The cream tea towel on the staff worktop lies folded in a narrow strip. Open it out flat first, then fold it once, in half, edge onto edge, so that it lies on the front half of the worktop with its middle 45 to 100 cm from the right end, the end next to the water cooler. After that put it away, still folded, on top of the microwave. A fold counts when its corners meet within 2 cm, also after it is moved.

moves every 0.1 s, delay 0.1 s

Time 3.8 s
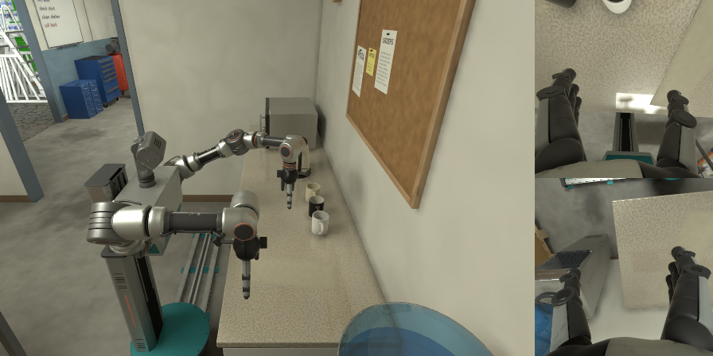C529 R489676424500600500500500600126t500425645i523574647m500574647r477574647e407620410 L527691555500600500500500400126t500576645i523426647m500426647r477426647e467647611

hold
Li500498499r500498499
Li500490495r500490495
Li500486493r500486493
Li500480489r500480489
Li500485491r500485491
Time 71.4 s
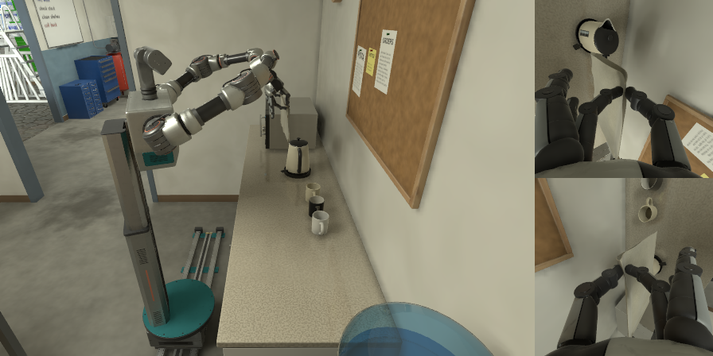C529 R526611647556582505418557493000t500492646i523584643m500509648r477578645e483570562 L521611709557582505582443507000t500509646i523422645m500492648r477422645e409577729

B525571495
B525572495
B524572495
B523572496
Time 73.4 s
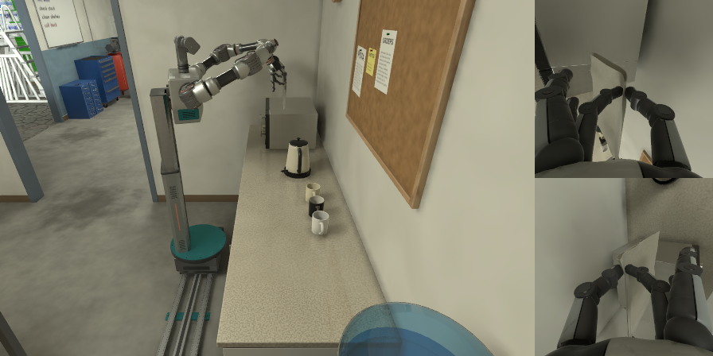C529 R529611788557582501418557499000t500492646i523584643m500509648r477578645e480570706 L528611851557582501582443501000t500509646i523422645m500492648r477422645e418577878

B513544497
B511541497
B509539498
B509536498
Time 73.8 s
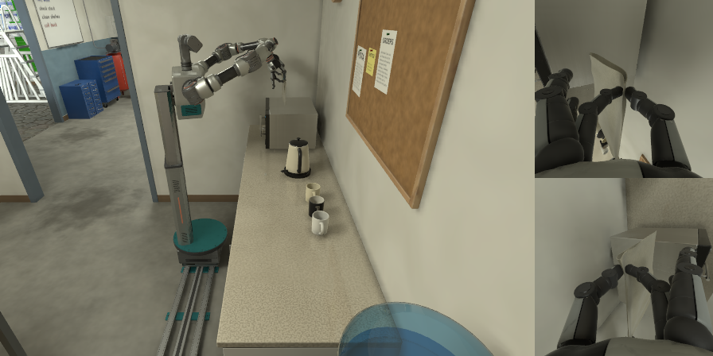C529 R529611808557582501418557499000t500492646i523584643m500509648r477578645e480570726 L529611871557582500582443501000t500509646i523422645m500492648r477422645e419577898

B509532498
B508529498
B506526498
B505522498
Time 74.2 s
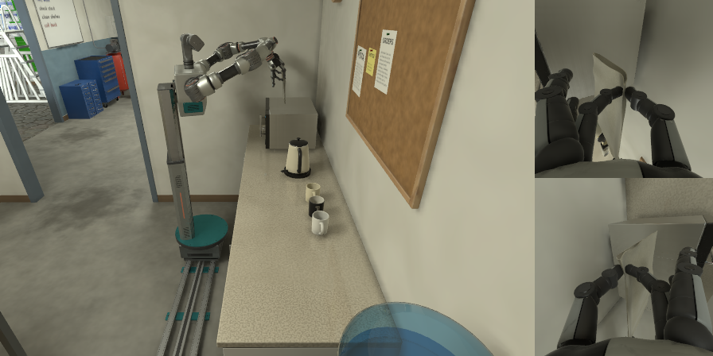C529 R529611822557582500418557500000t500492646i523584643m500509648r477578645e480570740 L529611884557582500582443500000t500509646i523422645m500492648r477422645e420577913

B505518499
B504515499
B503512499
B502508499
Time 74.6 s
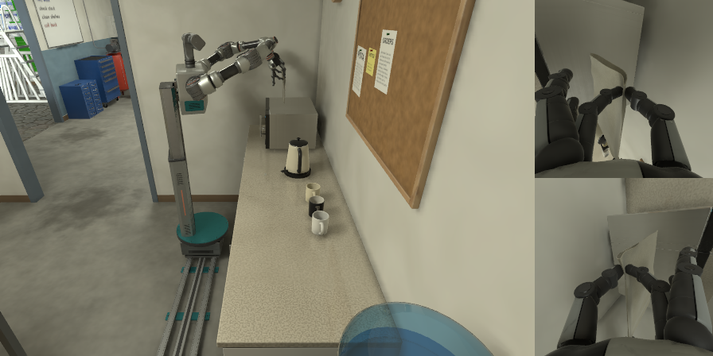C529 R530611830557582500418557500000t500492646i523584643m500509648r477578645e480570749 L530611893557582500582443500000t500509646i523422645m500492648r477422645e421577923

hold
hold
hold
hold
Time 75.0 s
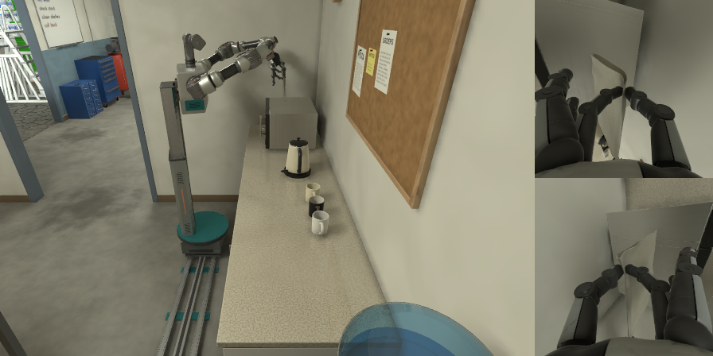C529 R530611831557582500418557500000t500492646i523584643m500509648r477578645e479570750 L530611894557582500582443500000t500509646i523422645m500492648r477422645e421578924

hold
hold
hold
hold
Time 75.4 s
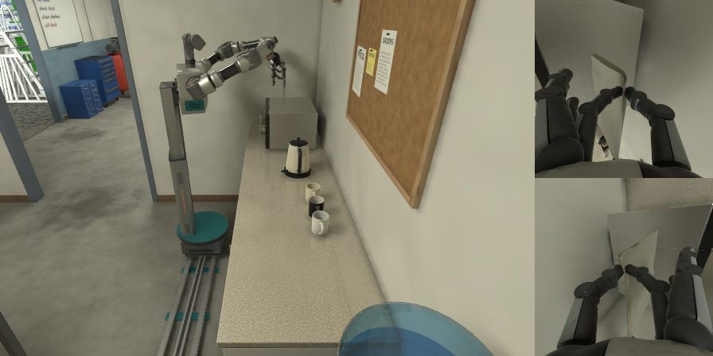C529 R530611831557582500418557500000t500492646i523584643m500509648r477578645e479570750 L530611893557582500582443499000t500509646i523422645m500492648r477422645e421577923

hold
hold
hold
hold
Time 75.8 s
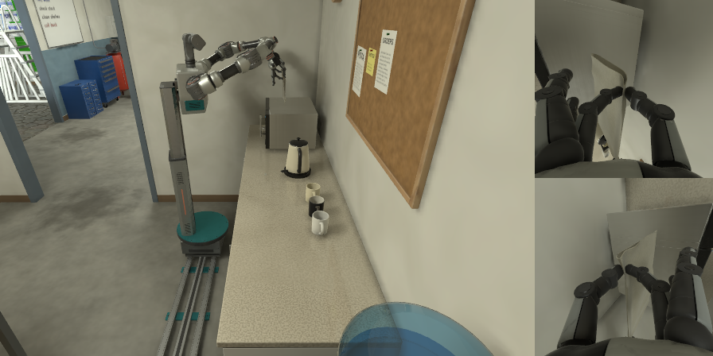C529 R530611831557582500418557500000t500492646i523585643m500509648r477578645e479570750 L530611894557582500582443499000t500509646i523422645m500492648r477422645e421577923

hold
hold
hold
hold
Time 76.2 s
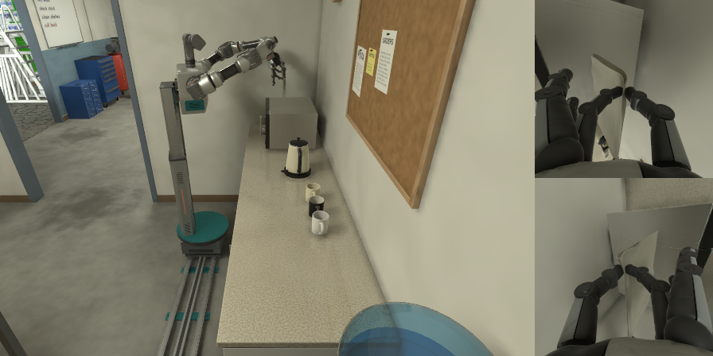C529 R530611831557582500418557500000t500492646i523585643m500509648r477578645e479570750 L530611894557582500582443500000t500509646i523422645m500492648r477422645e421577923

hold
R510502501500500498500 L510502501500500498500
R522504503500500496500 L521504503500500496500
R531506504500500495500 L531507504500500495500
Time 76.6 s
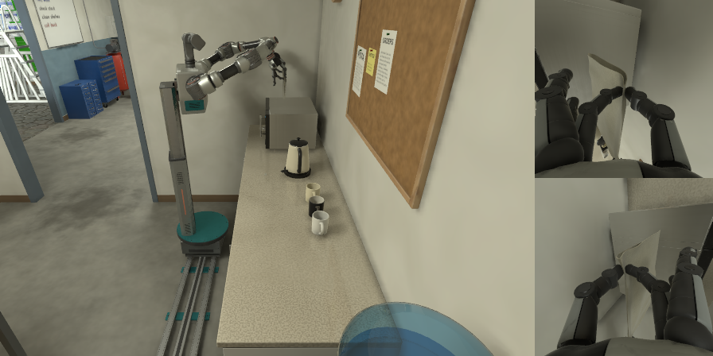C529 R532611831558581500419558501000t500492646i523585643m500509648r477578645e480571750 L533611894558581500581442500000t500509646i523422645m500492648r477422645e422578923

R537507504500499494500 L536507504500499494500
R539508504500499493500 L537508505500499493500
R537507504500500493500 L536506504500499493500
R535506504500500493500 L535506504500500493500
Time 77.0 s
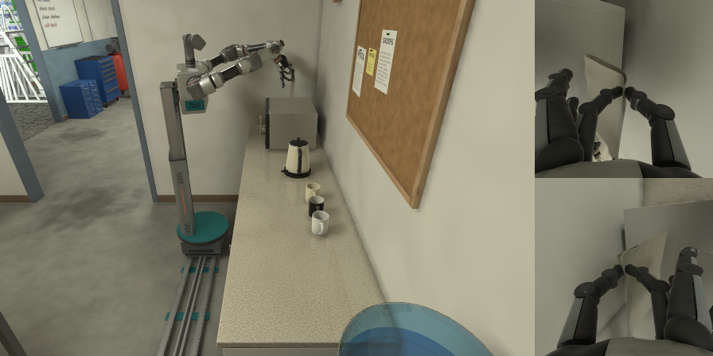C529 R548614833565576500424565500000t500492646i523585643m500509648r477578645e480575755 L548614896565576500576435500000t500509646i523422645m500492648r477422645e429582918

R534506504500499493500 L534506504500500493500
R534506505500499493500 L533506504500499493500
R534506504500499493500 L532506504501499493500t500470482
R529505503500500494500 L528506504501499494500
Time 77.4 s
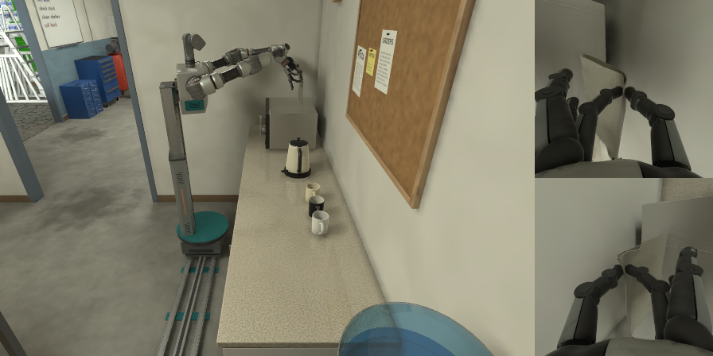C529 R565617835572569500431572499000t500492646i523585643m500509648r477578645e479582764 L564617898572569500569428500000t500509646i523422645m500492648r477422645e441590907

R522504502500500495500 L522504503500499496500
R511501502 L511501502500500497500
hold
R499499500 L499499501
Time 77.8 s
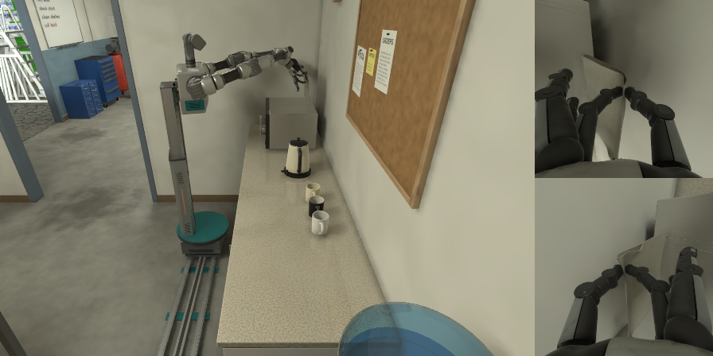C529 R571618836575567500433575499000t500492646i523585643m500509648r477578645e478585769 L571618899575566501566425500000t500509646i523422645m500492648r477422645e445593902

hold
hold
hold
hold
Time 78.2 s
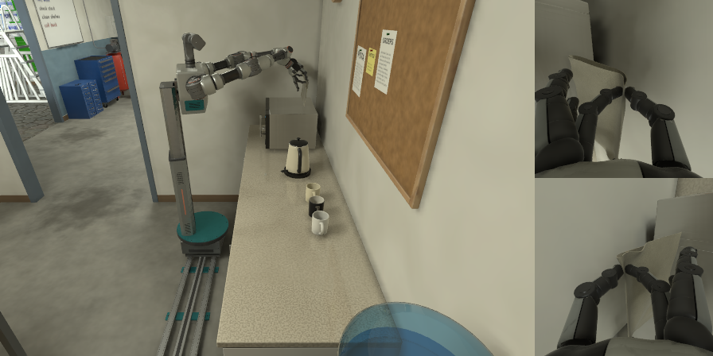C529 R571618836575566501434575499000t500492646i523585643m500509648r477578645e478585769 L570618899575566501566425500000t500509646i523422645m500492648r477422645e445593902

hold
hold
hold
hold
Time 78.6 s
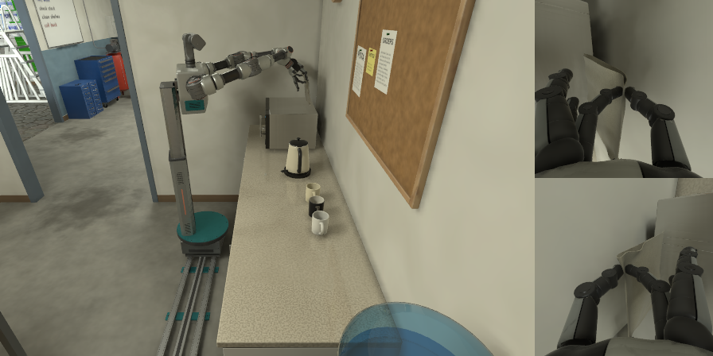C529 R571618836575566501434575499000t500492646i523585643m500509648r477578645e478585769 L570618899575566501566425500000t500509646i523422645m500492648r477422645e445593902

hold
hold
L500500500
hold
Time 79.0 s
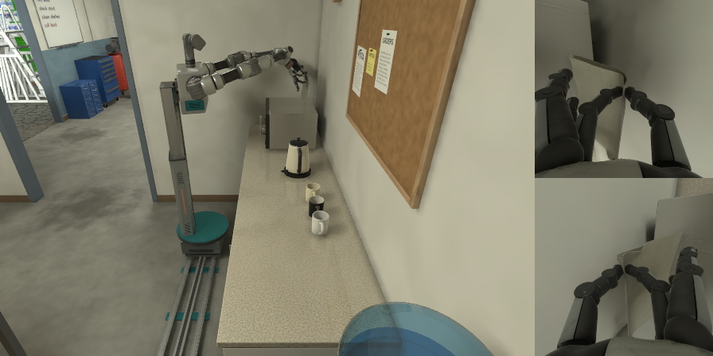C529 R571618836575566501434575499000t500492646i523585643m500509648r477578645e478585769 L571618899575566501566425500000t500509646i523422645m500492648r477422645e445593902

hold
hold
hold
hold
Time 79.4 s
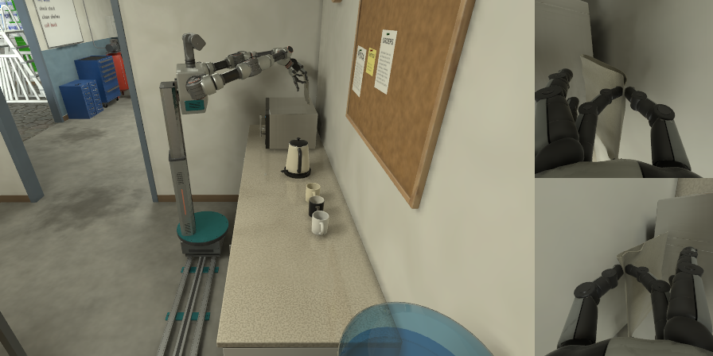C529 R571618836575566501434575499000t500492646i523585643m500509648r477578645e478585769 L570618899575566501566425500000t500509646i523422645m500492648r477422645e445593902

hold
hold
hold
hold
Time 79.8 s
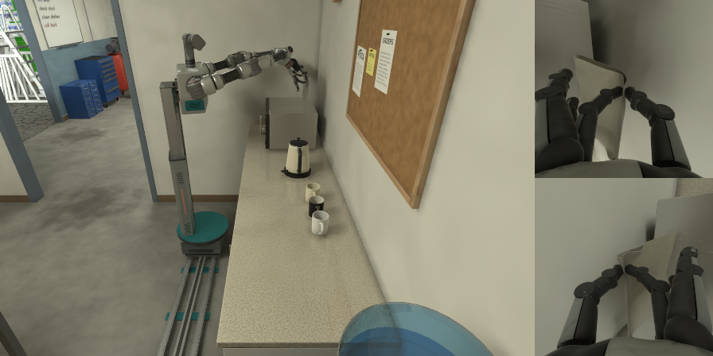C529 R571618836575566501434575499000t500492646i523585643m500509648r477578645e478585769 L570618899575566501566425500000t500509646i523422645m500492648r477422645e445593902

hold
hold
hold
hold
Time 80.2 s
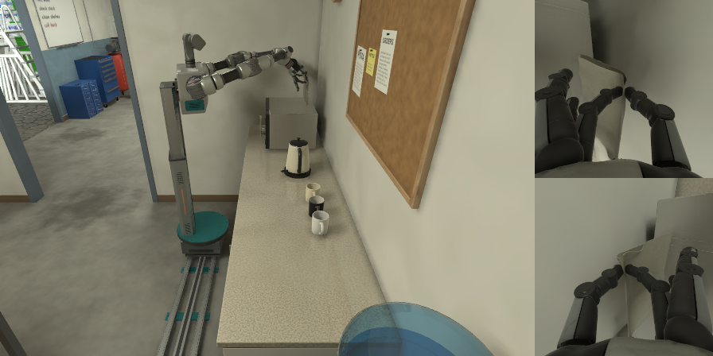C529 R571618836575566501434575499000t500492646i523585643m500509648r477578645e478585769 L570618899575566501566425500000t500509646i523422645m500492648r477422645e445593902

hold
hold
hold
hold
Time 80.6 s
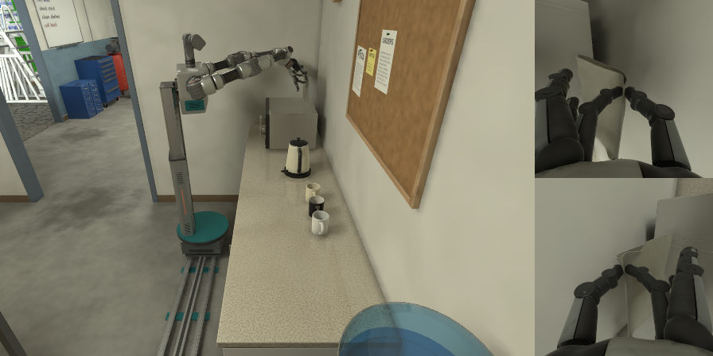C529 R571618836575566501434575499000t500492646i523585642m500509648r477578645e478585769 L570618899575566501566425500000t500509646i523422645m500492648r477422645e445593902

hold
hold
hold
hold
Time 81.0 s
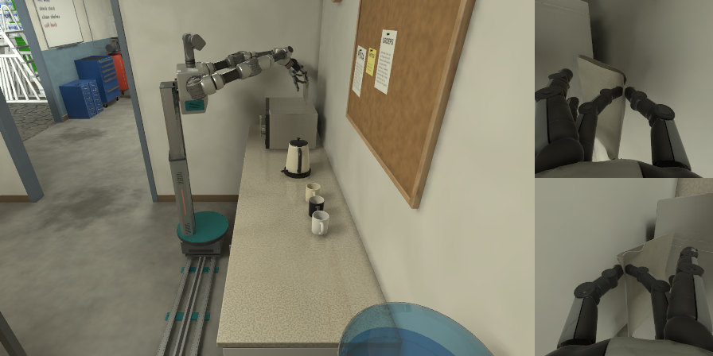C529 R571618836575566501434575499000t500492646i523585642m500509648r477578645e478585769 L570618899575566501566425500000t500509646i523422645m500492648r477422645e445593902

hold
hold
hold
hold
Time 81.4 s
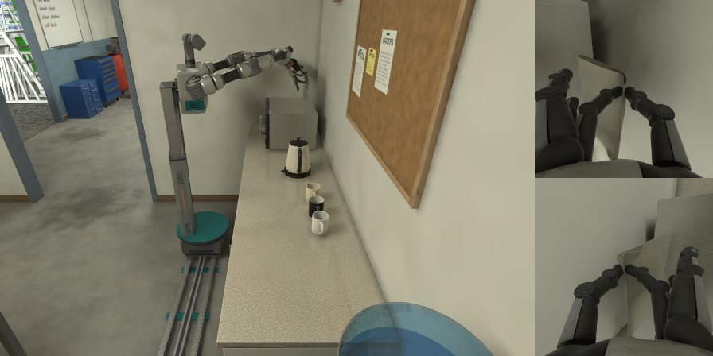C529 R571618836575566501434575499000t500492646i523585642m500509648r477578645e478585769 L570618899575566501566425500000t500509646i523422645m500492648r477422645e445593902

hold
hold
hold
hold
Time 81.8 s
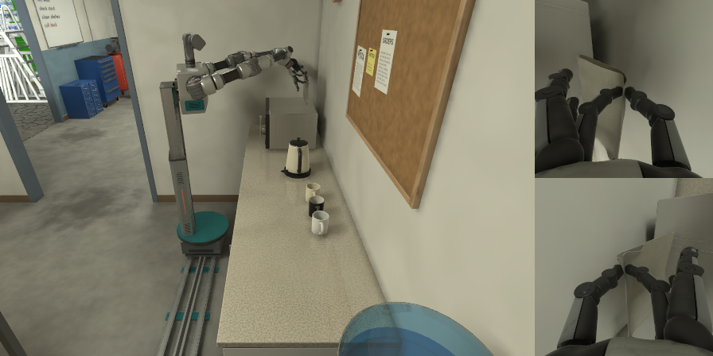C529 R571618836575566501434575499000t500492646i523585642m500509648r477578645e478585769 L570618899575566501566425500000t500509646i523422645m500492648r477422645e445593902

hold
hold
hold
hold
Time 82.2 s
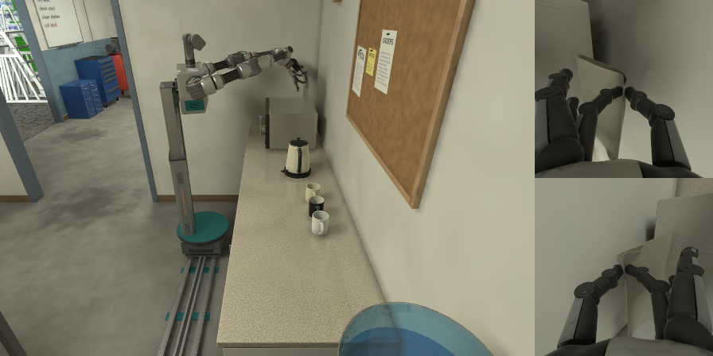C529 R571618836575566501434575499000t500492646i523585642m500509648r477578645e478585769 L570618899575566501566425500000t500509646i523422645m500492648r477422645e445593902

hold
hold
hold
hold
